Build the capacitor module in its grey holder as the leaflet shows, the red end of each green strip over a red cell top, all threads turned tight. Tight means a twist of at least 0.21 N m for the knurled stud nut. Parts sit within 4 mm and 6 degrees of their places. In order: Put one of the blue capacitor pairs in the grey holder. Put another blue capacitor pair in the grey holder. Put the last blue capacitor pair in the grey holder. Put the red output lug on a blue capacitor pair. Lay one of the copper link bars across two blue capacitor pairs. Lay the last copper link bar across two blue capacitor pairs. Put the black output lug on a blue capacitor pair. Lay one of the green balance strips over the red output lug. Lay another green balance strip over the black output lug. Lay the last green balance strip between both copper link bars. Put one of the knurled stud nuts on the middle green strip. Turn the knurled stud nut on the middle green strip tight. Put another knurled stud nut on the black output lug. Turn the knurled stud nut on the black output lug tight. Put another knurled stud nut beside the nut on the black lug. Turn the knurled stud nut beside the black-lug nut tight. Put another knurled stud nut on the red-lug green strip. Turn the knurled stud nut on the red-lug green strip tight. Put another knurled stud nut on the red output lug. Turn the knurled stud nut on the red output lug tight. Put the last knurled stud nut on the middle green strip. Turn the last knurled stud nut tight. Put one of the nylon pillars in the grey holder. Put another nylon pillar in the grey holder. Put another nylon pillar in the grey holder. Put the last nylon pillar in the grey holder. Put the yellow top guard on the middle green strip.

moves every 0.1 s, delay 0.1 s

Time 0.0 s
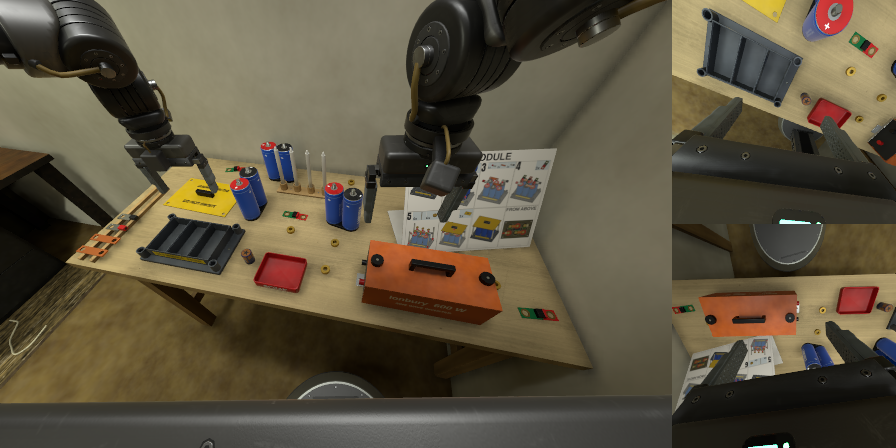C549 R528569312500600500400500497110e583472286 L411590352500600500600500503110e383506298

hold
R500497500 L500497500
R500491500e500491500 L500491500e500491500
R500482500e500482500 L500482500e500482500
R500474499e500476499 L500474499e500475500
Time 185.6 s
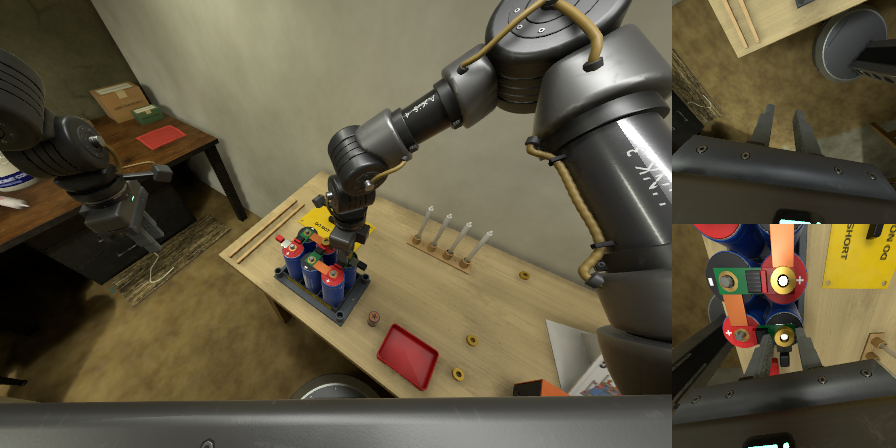C549 R507625331501600500540499592027e554515325 L407596318500600500538500407027e362514279

hold
hold
R500500500500512501500e501500500
R500500500500532501500
R500500500500548500500
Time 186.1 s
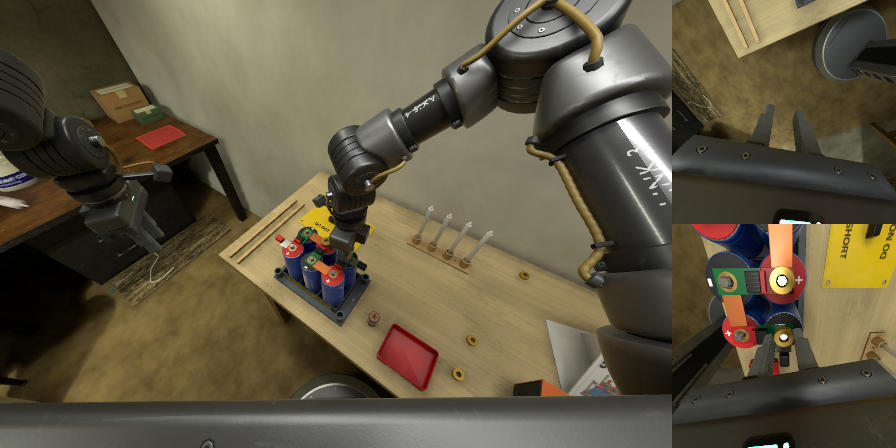C549 R507625331500600500549499587027e554515325 L407596318500600500538500407027e362514279

R500500500500553500500
R500500500500554500500e506509504
R500500500500554500500
R500500500500555500500
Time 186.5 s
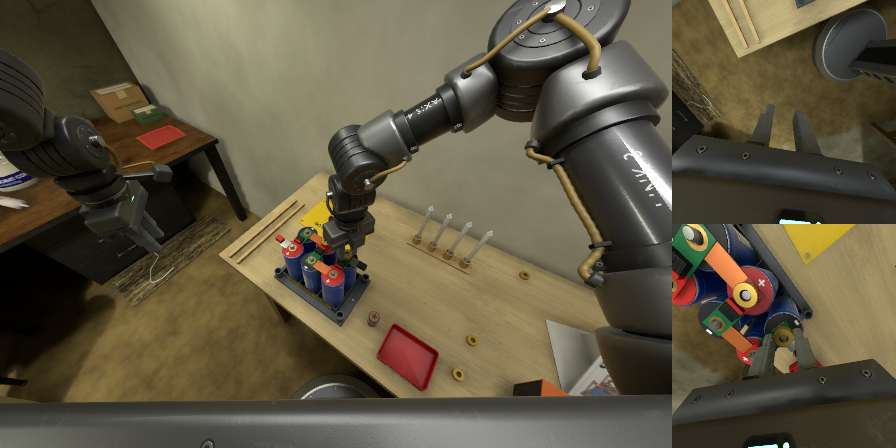C549 R507625331501600500595500533027e557519327 L406596317500600500538500407027e362514279

R500500500500555500500e506509504
R500500500500555500500
R500500500501555500500
R500500500501548500500e503506502
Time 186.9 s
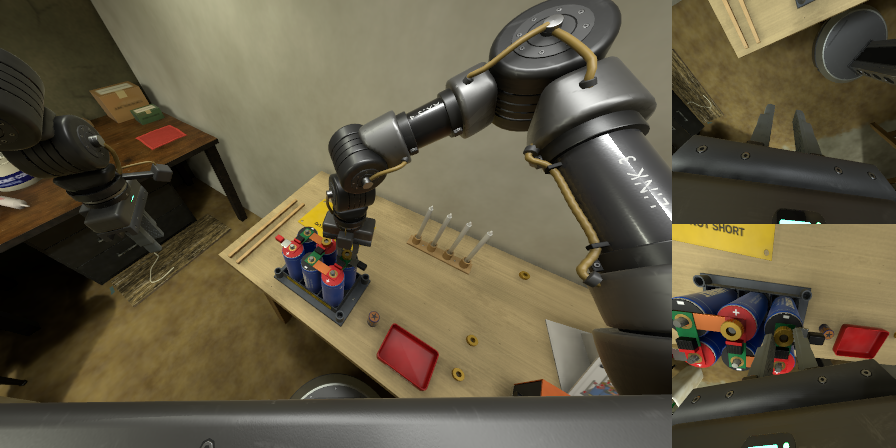C549 R507625331500600500591500459027e559523329 L406596318500600500538500407027e362514279

R500500500500534500500
R500500500500522500500
R500500500500518500500
R500500500500518500500
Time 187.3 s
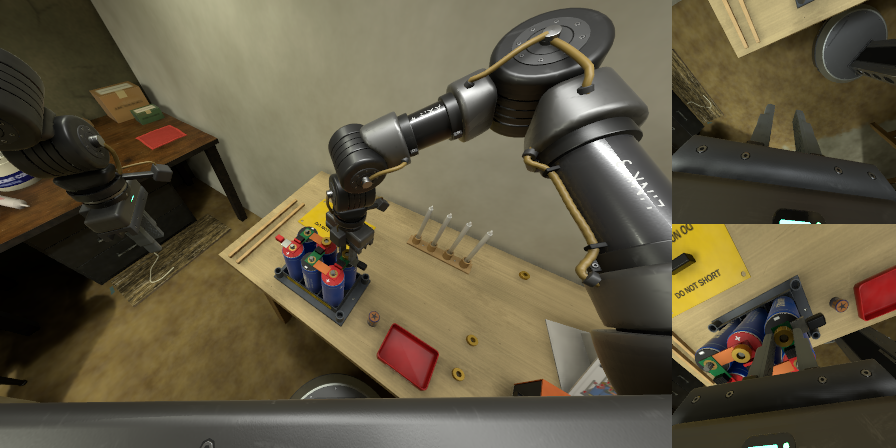C549 R507625331500600500564500423027e560524329 L407596318500600500538500407027e362514279

R500500500500518500500
R500500500500515500500
R500500500500511500500
R500500500500508500500
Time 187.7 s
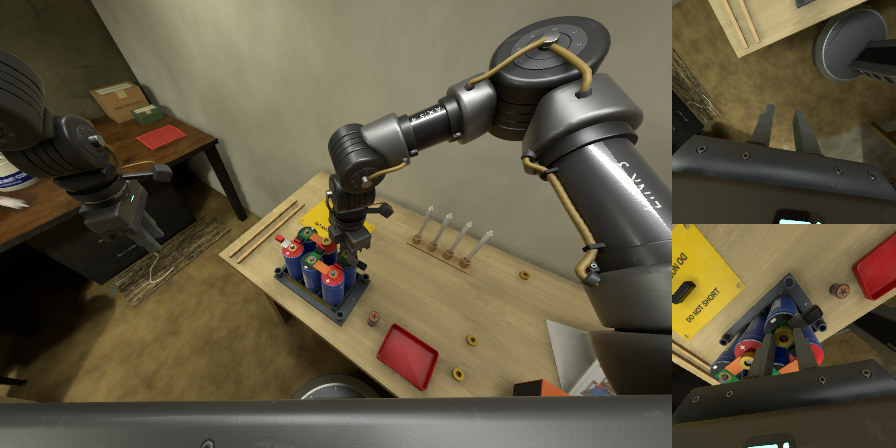C549 R507625331500600500546500411027e560526330 L406596318500600500538500407027e362514279

R500500500500506500500
R500500500500506500500
R500500500500506500500
R500500500500506500500
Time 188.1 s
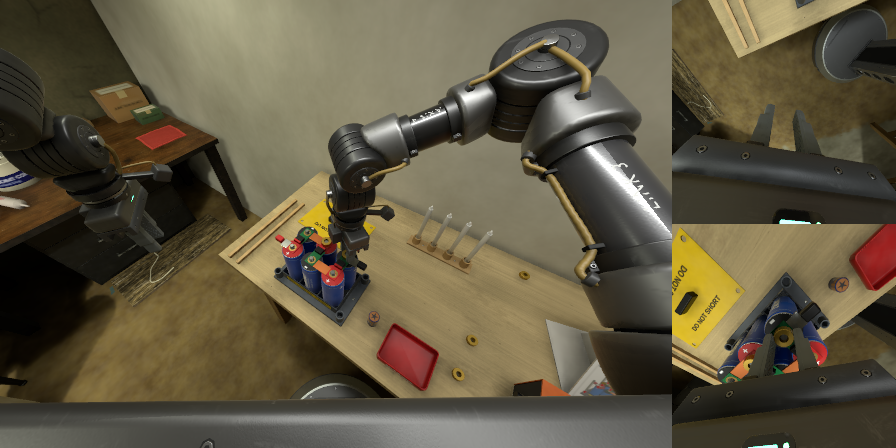C549 R507625331500600500538500407027e561526330 L407596318500600500538500407027e362514279

R500500500500506500500
R500500500500506500500
R500500500500506500500
R501500500500506500500
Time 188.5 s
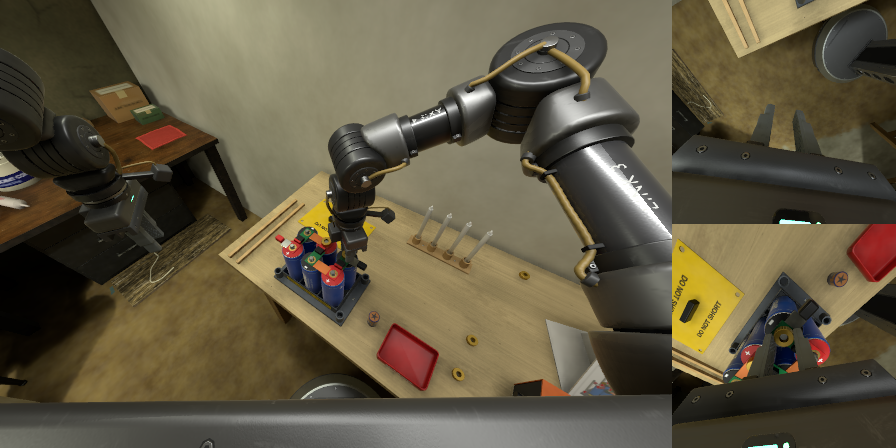C549 R507625331500600500530500405027e561527330 L407596318500600500538500407027e362514279

R501500500500506500500
R501500500500509500500
R500500500500513500500
R500500500500516500500
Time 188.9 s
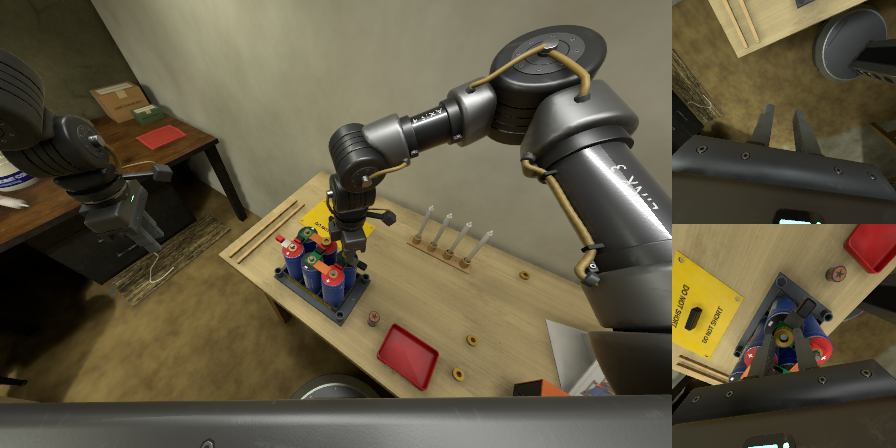C549 R507625331500600500520500402027e561528330 L407596318500600500538500407027e362514279

R500500500500518500500e500500500
R500500500500516500500
R500500500500497500500
hold
